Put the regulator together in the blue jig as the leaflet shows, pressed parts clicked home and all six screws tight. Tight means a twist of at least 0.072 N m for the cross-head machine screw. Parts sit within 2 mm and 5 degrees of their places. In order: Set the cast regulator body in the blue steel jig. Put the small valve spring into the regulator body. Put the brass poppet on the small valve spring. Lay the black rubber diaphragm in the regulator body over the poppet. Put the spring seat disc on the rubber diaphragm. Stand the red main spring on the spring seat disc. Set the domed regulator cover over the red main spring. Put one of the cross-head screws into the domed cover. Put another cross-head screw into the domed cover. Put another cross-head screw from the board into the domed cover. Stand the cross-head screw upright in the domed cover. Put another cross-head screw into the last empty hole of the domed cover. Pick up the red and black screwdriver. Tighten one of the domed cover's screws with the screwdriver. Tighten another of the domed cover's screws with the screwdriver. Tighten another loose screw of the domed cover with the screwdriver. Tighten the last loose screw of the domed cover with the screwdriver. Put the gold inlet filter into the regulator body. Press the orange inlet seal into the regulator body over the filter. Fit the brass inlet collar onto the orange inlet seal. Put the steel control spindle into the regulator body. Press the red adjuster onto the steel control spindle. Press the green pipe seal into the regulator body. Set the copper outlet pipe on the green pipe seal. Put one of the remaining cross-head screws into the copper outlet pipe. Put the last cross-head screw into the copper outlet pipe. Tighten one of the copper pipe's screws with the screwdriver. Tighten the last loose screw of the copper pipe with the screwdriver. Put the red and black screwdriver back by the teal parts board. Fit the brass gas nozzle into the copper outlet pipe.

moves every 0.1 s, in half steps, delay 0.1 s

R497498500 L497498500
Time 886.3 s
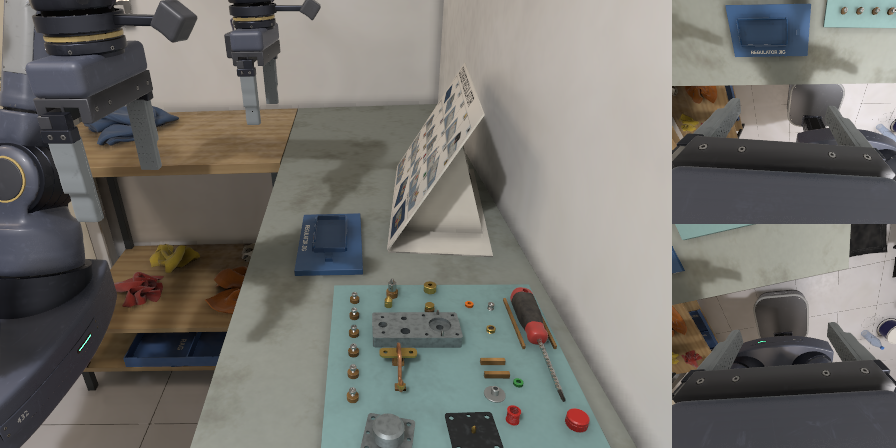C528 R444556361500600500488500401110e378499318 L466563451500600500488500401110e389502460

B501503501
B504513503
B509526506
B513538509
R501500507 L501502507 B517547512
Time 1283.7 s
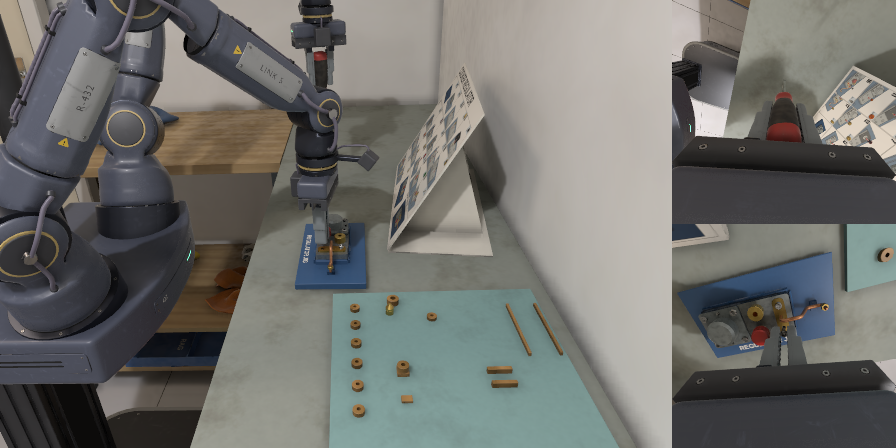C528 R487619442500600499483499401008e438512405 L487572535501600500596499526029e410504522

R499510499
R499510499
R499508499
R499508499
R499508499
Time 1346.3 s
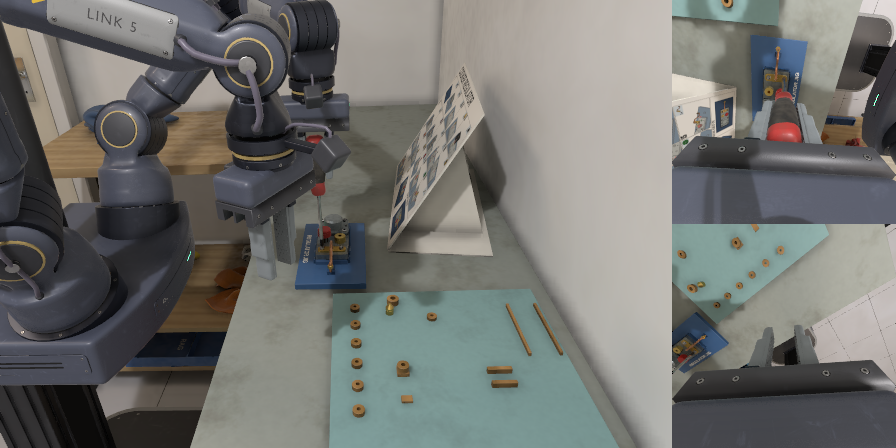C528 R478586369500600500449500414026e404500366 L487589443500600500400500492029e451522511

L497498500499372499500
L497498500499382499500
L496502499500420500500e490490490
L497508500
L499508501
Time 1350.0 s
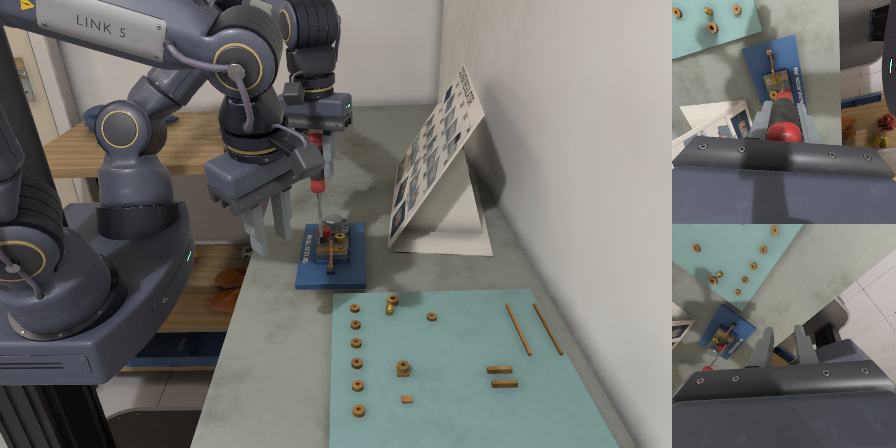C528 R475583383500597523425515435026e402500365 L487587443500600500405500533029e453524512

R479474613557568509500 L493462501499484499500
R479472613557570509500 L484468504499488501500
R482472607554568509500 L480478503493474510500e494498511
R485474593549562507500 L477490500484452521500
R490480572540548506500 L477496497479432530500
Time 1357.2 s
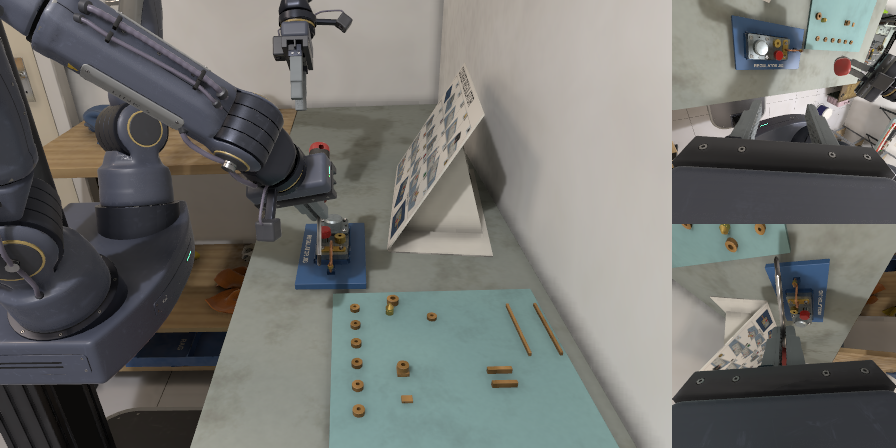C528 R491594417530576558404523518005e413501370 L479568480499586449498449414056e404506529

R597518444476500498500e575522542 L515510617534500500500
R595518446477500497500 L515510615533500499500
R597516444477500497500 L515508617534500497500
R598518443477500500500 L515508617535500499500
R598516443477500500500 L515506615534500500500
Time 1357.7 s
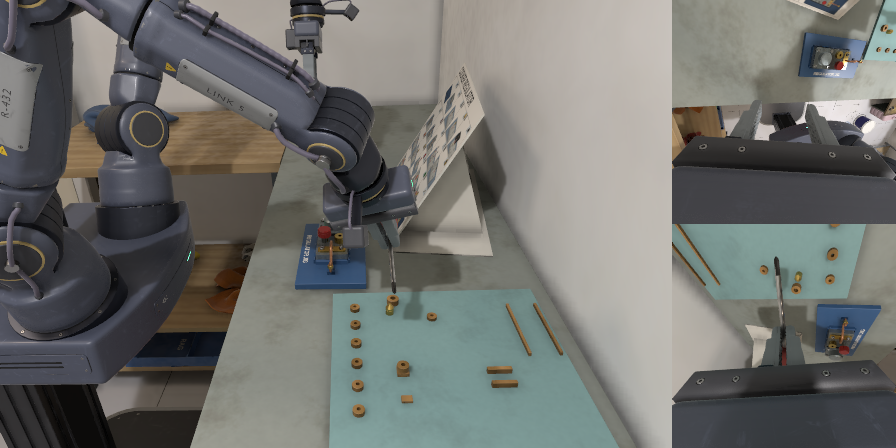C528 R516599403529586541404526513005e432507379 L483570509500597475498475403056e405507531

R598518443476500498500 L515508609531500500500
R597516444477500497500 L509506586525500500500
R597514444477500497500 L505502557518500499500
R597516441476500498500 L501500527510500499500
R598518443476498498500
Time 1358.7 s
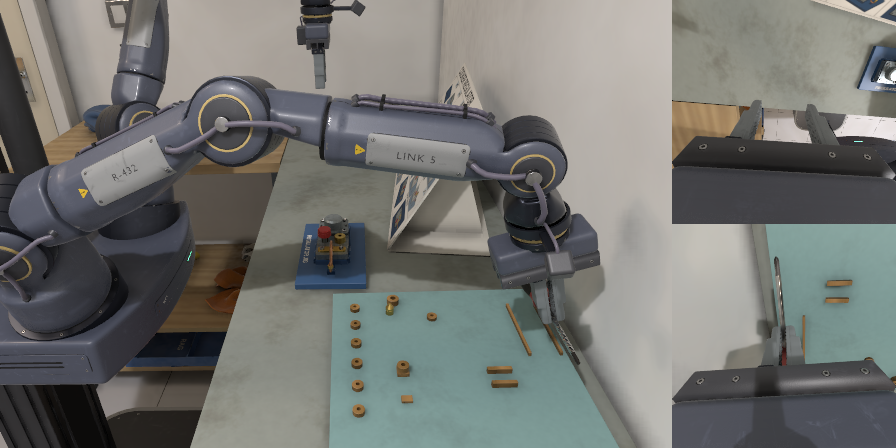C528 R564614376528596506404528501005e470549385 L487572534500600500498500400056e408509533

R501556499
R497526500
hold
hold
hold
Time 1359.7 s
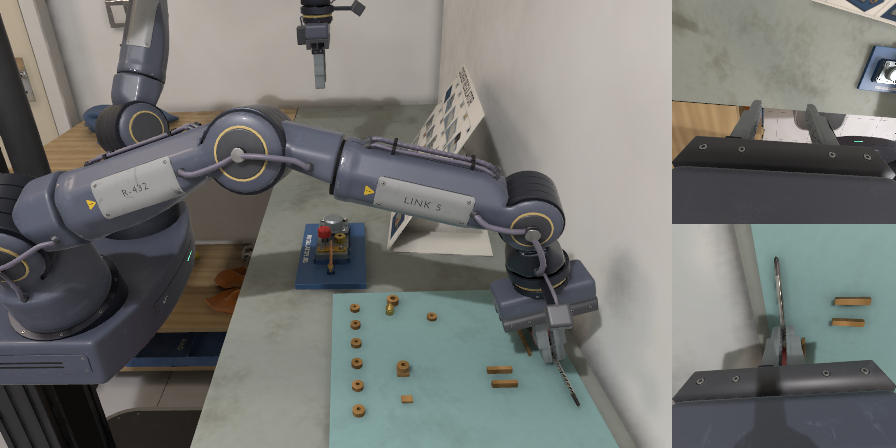C528 R565627375529596506404529501005e472555385 L487572534500600500498500400056e408509533

R497510497
hold
R497498500500500500500
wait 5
R496498499500500500514
R496498499500500500511
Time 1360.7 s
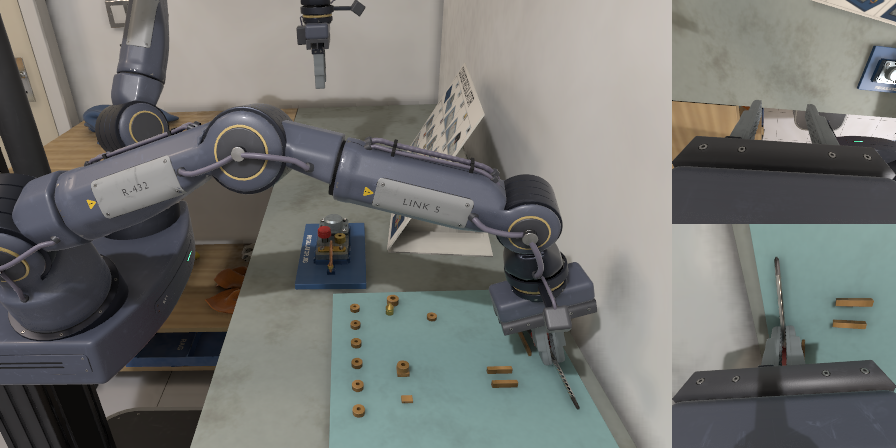C528 R565628375530595505405530500005e472555385 L487572534500600500498500400056e408509533

hold
hold
R499498499
hold
hold
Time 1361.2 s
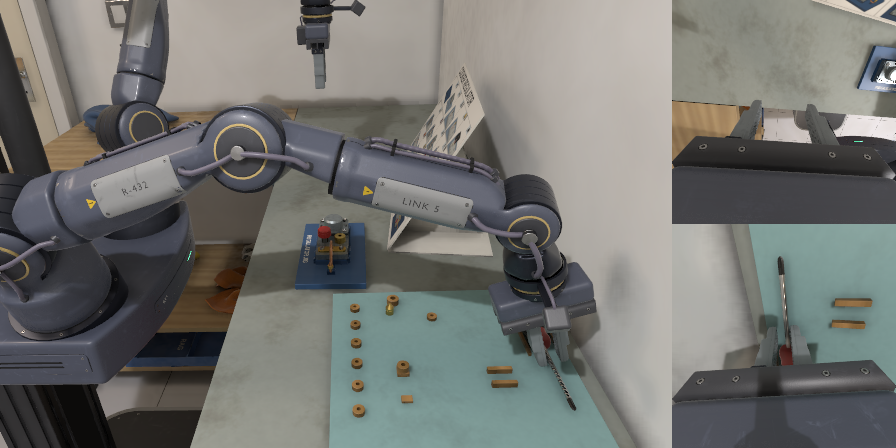C528 R565628375530595505405530500016e472554385 L487572534500600500498500400056e408509533

hold
hold
R497482500
R497464500
R493436501500496503500
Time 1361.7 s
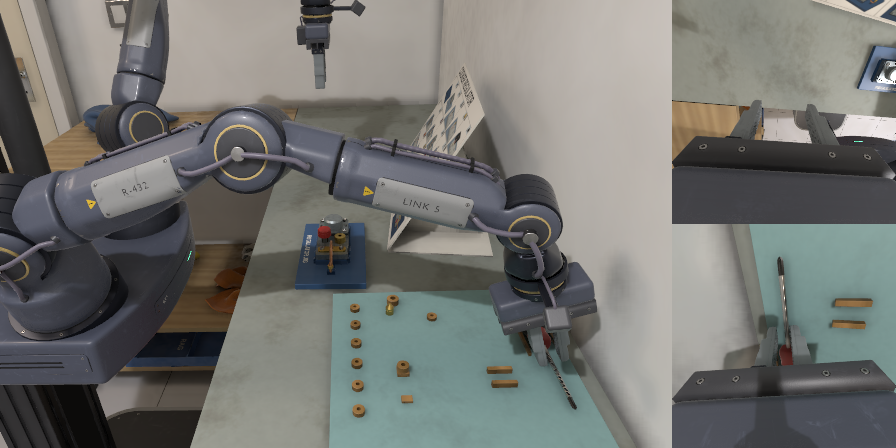C528 R565626375530595505404530500016e471553385 L487572534500600500498500400056e408509533

R483424506500492508508
R455434522497490514500
R423460542496488516500
R402480554496486516500
R396490554496486516500
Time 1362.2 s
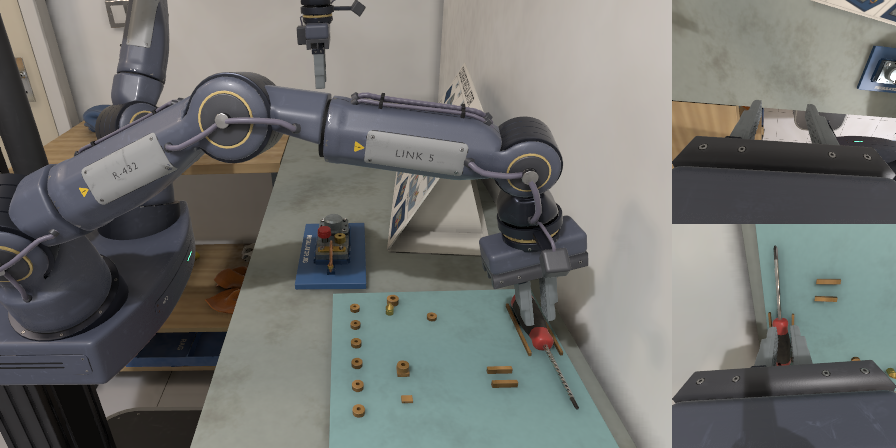C528 R557613379522598505403522494016e467543388 L487572534500600500498500400056e408509533

R398498553496488516500
R398500553496490516500
R399502552496490516500
R398504553496488516500
R403516550494488514500
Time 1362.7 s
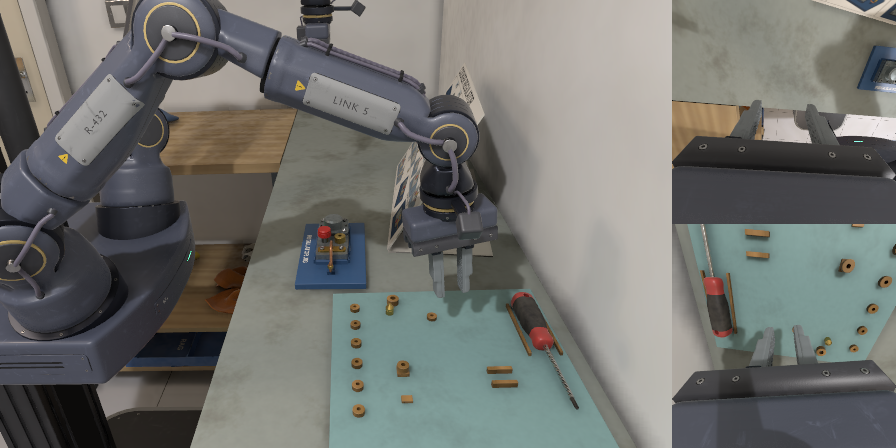C528 R531612393509600503402509483024e454524397 L487572534500600500498500400056e408509533

R413526546496490513500
R442534529497494508500
R472532514
R489524503
hold
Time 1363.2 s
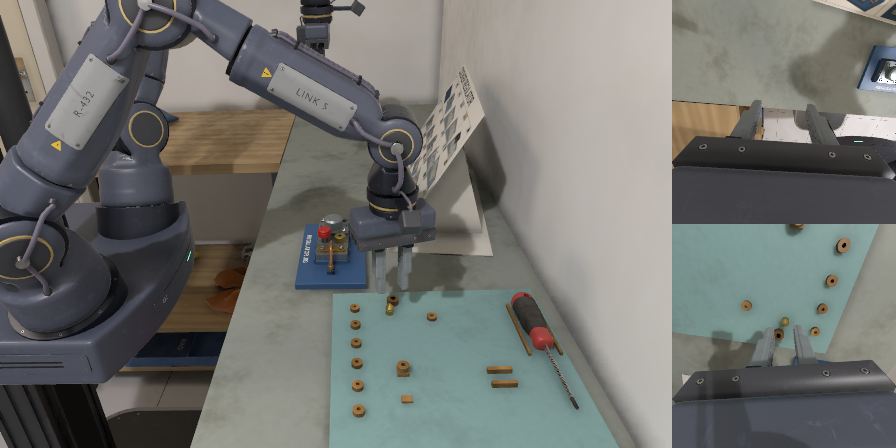C528 R514619403500600500403500476024e447518403 L487572535500600500498500400056e408509533

hold
hold
hold
R497518500
R497538500
R497548500
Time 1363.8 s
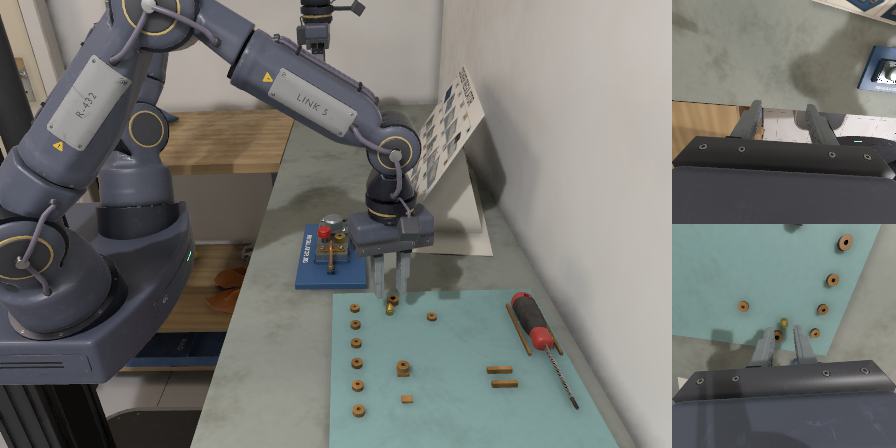C528 R514621403500600500403500476024e448519403 L487572535500600500498500400056e408509533

R499540499500500500491
R499524499
R499510499
hold
hold
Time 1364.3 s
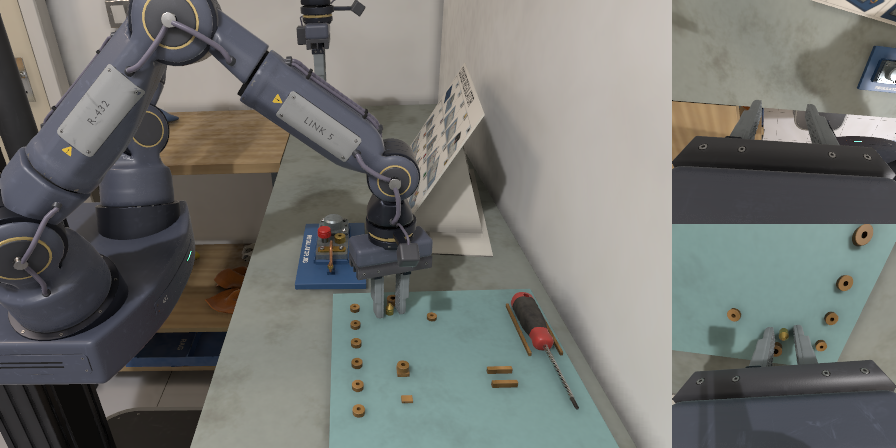C528 R514629403500600500403500476024e452523404 L487572535500600500498500400056e408509533

hold
hold
hold
R499498499500500500485
hold
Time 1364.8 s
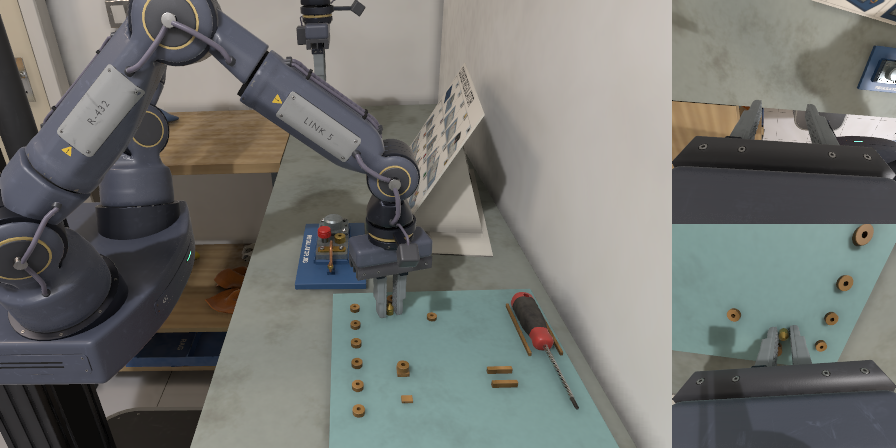C528 R514629403500600500403500476012e452523404 L487572535500600500498500400056e408509533

hold
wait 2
R499484499
R497466500500494500500
R494436503500472500500
R486416511500446500500
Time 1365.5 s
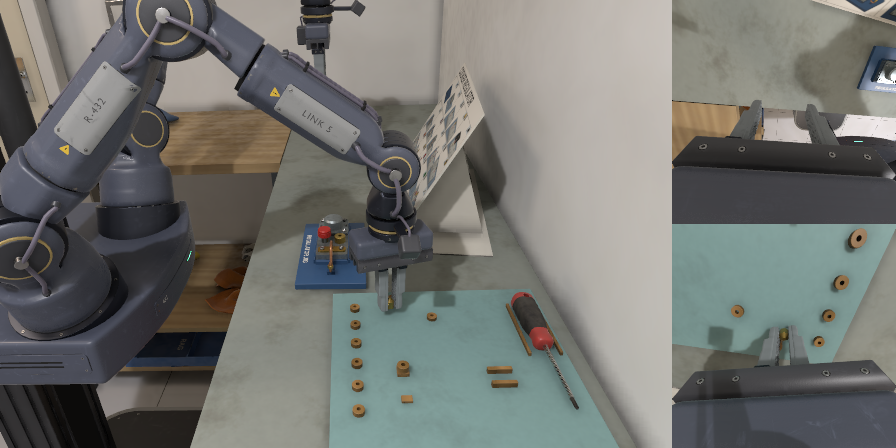C528 R514625403500600500404500472011e450521403 L487572535500600500498500400056e408509533

R464426532500430500500
R444452555500422500500
R427480574500418500500e453468507
R423496579500420500500
R427510572499430501500
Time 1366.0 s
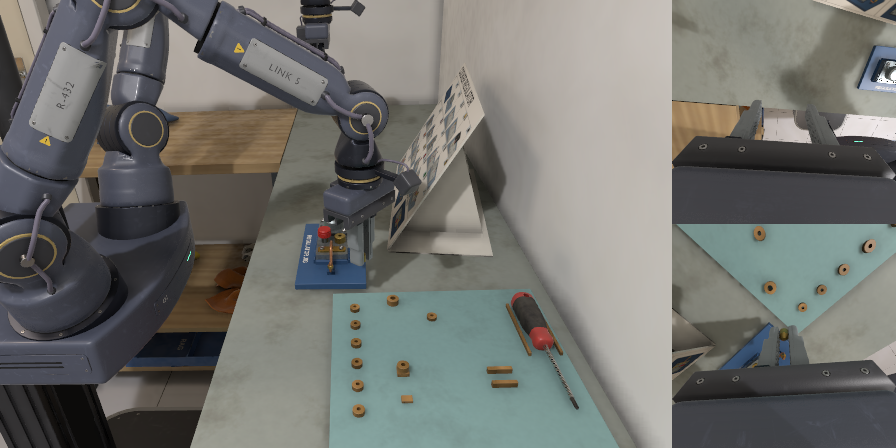C528 R500612418500600500447500416011e436510401 L487572535500600500498500400056e408509533

R440520559499444501500
R460528536501468501500
R479530518501488501500
R490520504
hold
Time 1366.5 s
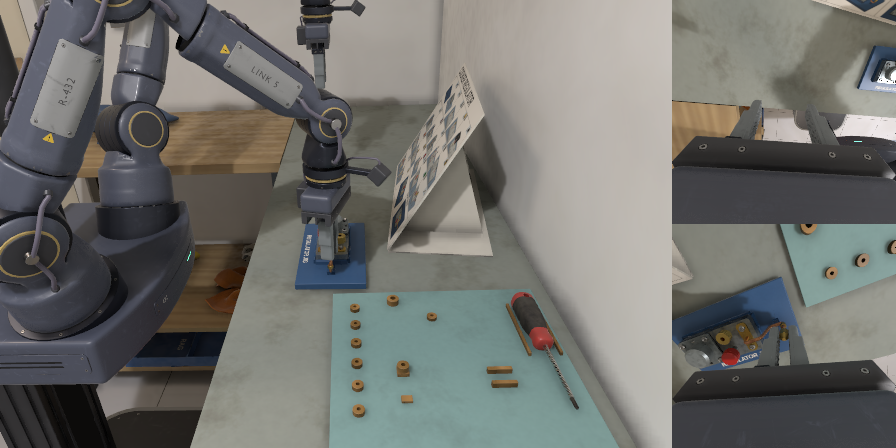C528 R491618427499600500471499404011e435509403 L487572535500600500498500400056e408509533

R499498499
hold
hold
R499500499
R500504497
R500508497
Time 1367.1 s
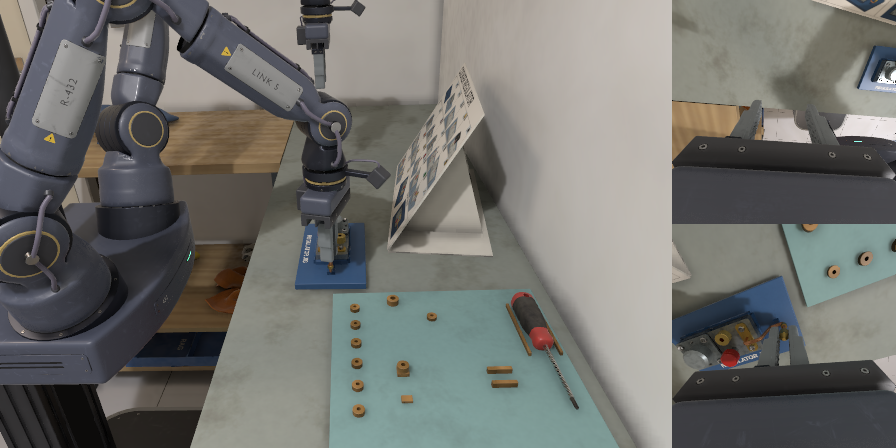C528 R491619427499600500471500404011e435510403 L487572535500600500498500400056e408509533

R499510499
R497510500
R499510499
R499510499
R499510499
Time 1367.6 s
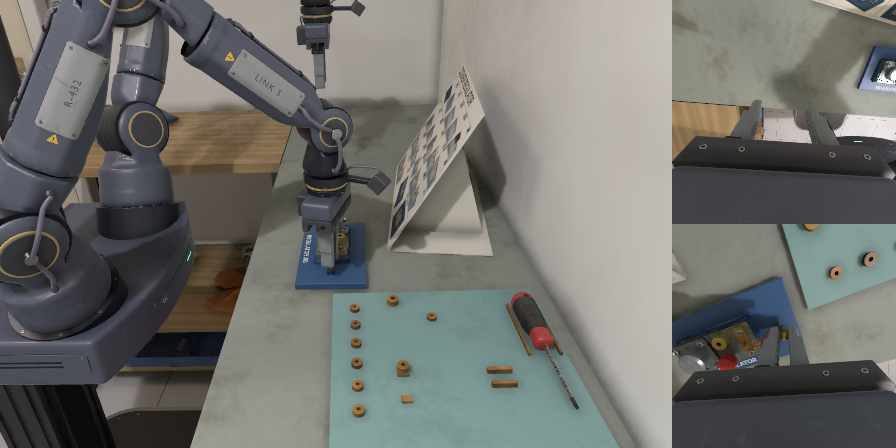C528 R491621427499600500471499404011e437511404 L487572535500600500498500400056e408509533

R499510499
hold
hold
R499500499
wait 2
R499500499501500499514
R499500499501500499508
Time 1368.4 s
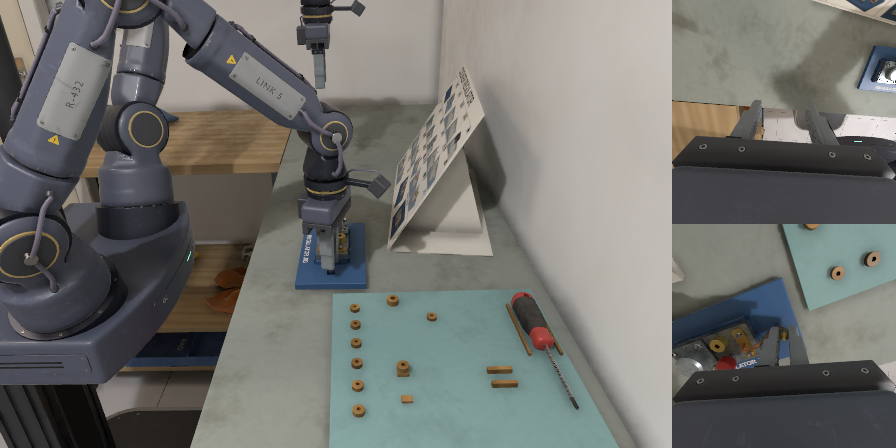C528 R491622427499600500471499404011e437511404 L487572535500600500498500400056e408509533

hold
hold
hold
hold
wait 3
R499480499
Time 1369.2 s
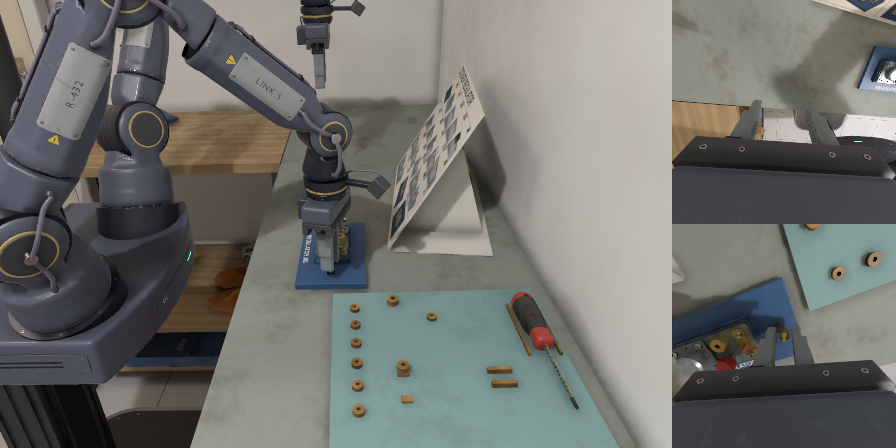C528 R491622427500600500471500404019e437511404 L487572535500600500498500400056e408509533

R497458500
R496432504500494500500
R496416513500488500540
R494410540500480500540
R490416566500474500540
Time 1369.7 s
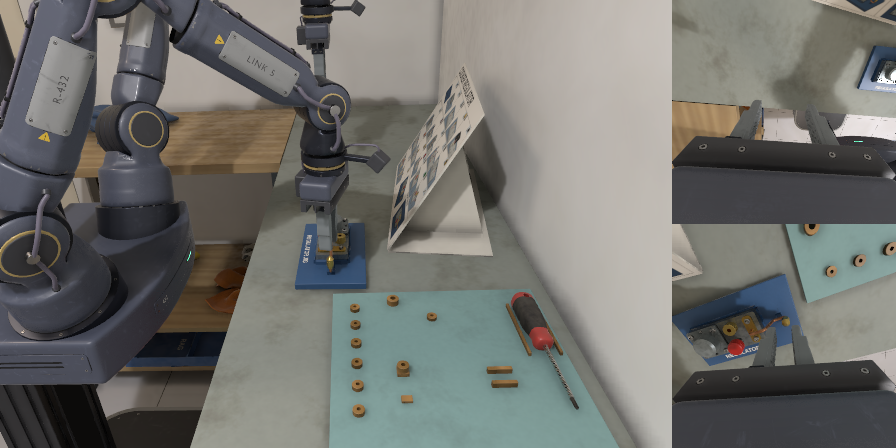C528 R491610429500600500475500403019e432507401 L487572535500600500498500400056e408509533

R487424583500472500540
R487428583500474500540
R490446566500482500540
R493464544500488500540
R494482520500494500531
